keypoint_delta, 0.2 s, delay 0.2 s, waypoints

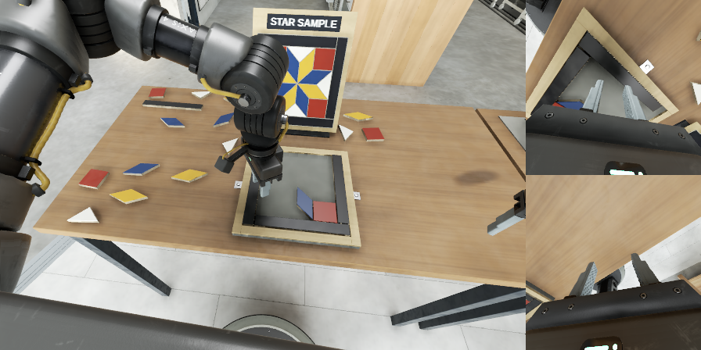R 492 437 188, -1 100 0, 86 0 -52, 62. L -5 462 332, 0 100 0, -41 0 91, 36. Base. Head 8 52. Camera 523, 0 79 62, 100 0 0

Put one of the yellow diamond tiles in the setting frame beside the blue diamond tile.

R500500500500500500500500499 L413500530512501519489501482 B500500501
